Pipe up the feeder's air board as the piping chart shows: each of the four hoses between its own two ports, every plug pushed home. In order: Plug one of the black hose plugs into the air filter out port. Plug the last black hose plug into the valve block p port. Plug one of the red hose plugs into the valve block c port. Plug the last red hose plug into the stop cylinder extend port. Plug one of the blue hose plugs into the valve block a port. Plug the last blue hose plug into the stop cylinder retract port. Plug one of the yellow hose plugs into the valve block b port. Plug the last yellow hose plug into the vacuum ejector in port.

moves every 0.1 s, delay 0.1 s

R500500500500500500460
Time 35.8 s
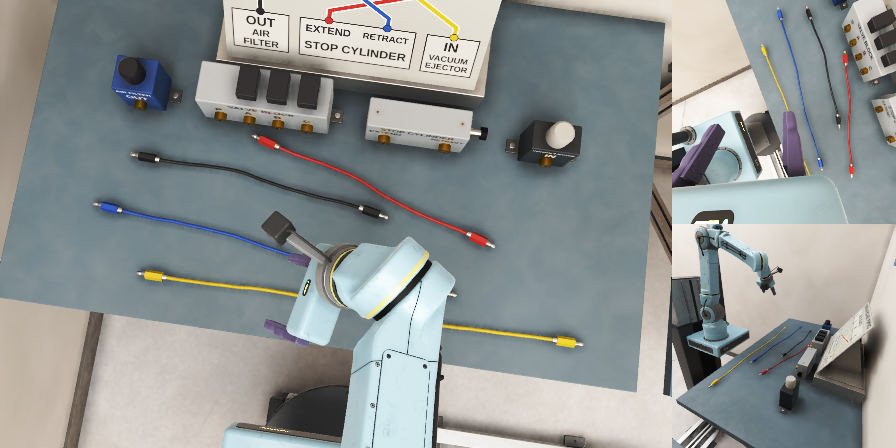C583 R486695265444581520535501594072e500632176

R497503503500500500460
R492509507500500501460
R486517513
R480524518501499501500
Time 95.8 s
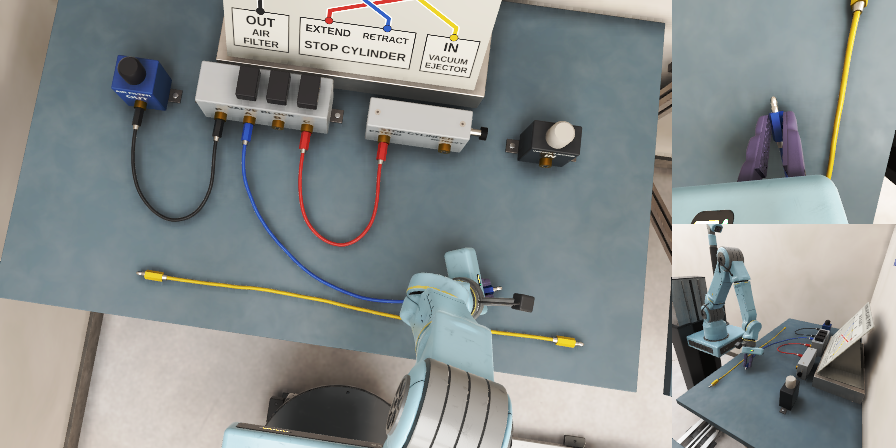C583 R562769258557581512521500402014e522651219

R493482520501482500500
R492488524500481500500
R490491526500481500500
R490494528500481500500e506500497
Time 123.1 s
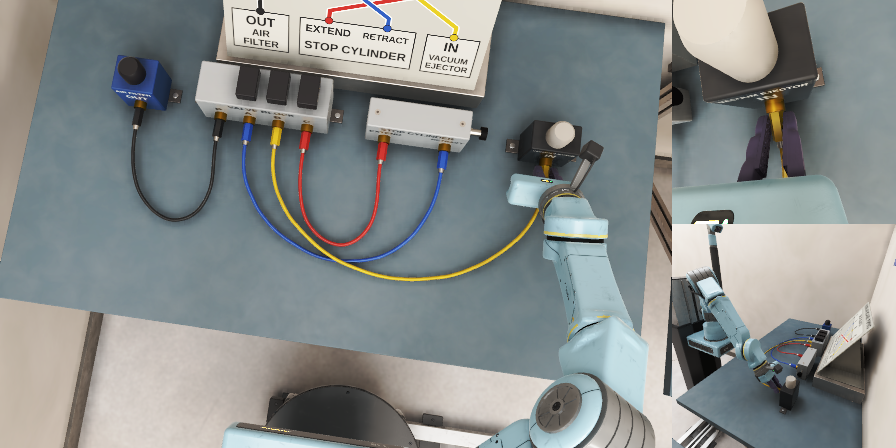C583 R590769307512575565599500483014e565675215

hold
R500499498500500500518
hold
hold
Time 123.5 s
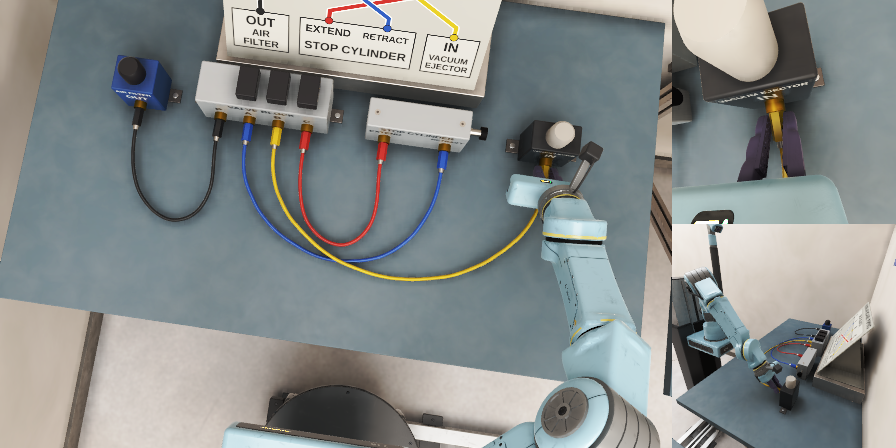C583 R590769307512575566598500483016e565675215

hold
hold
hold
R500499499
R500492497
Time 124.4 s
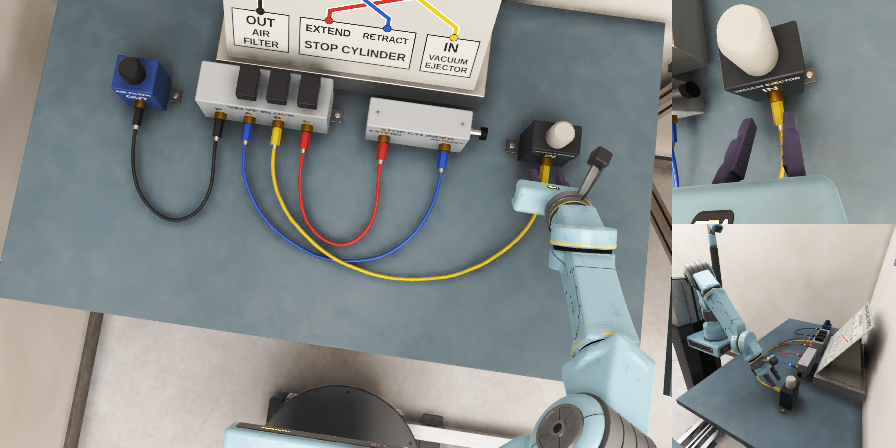C583 R590757301512574566599500483032e559665210

R494465476
R495471478
R496478482
R497485487
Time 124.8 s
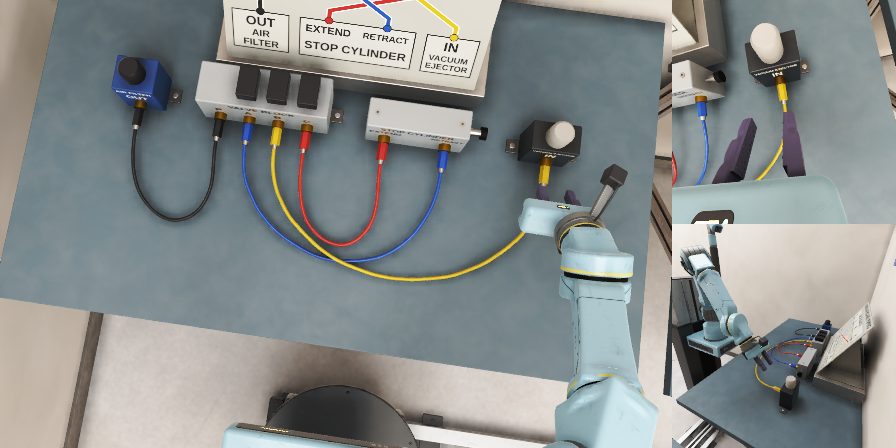C583 R588744292512574566598500483032e551654201

R497491492
R499496496
hold
hold
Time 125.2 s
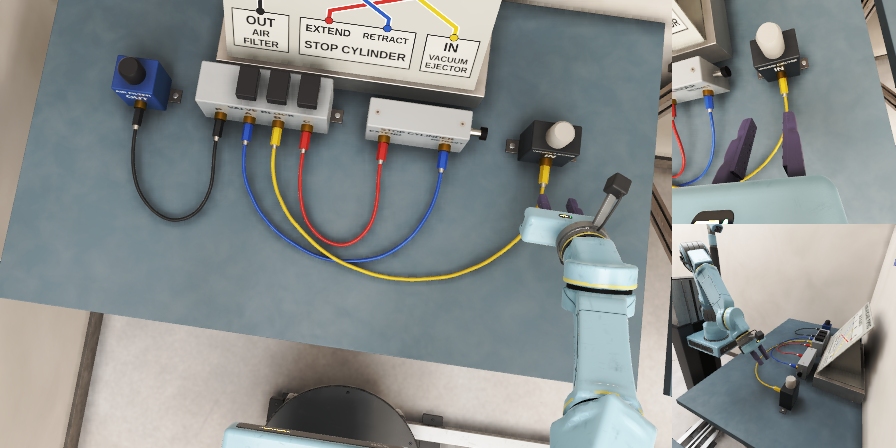C583 R587741289512574566598500483032e549652199

hold
hold
hold
hold
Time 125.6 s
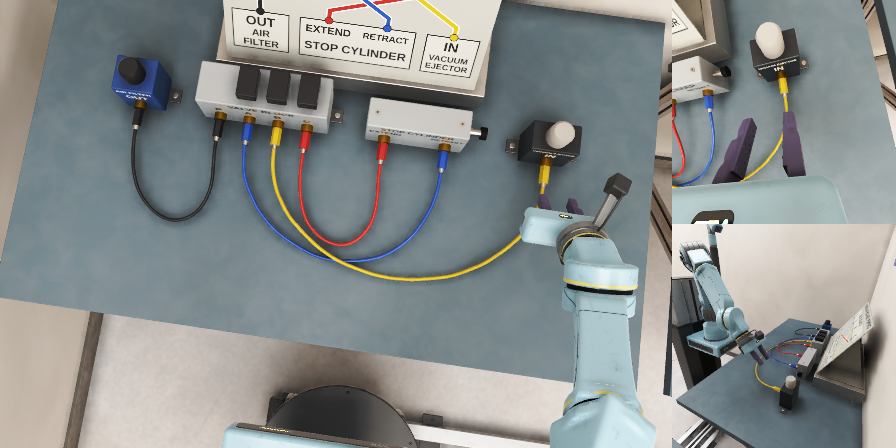C583 R587741289512574566598500483032e549652199

hold
hold
hold
hold
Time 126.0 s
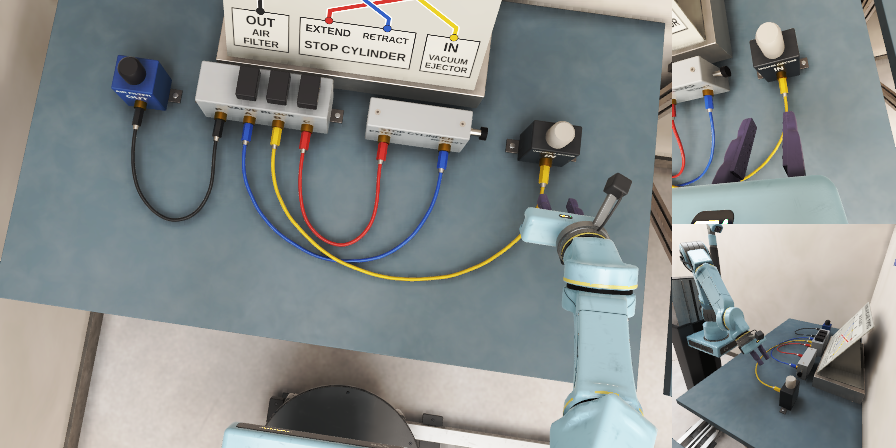C583 R587741289512574566598500483032e549652199

done
